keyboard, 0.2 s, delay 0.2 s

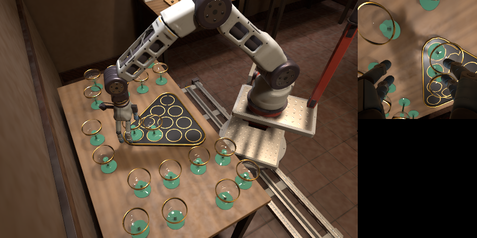R -222 776 645, 0 100 1, 6 -1 100, 104, tips 19 -60 147, 18 59 147, -18 59 147, -18 -60 147. Base. Camera 927, -2 75 67, 100 2 0

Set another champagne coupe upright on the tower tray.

> a26 s22 q8
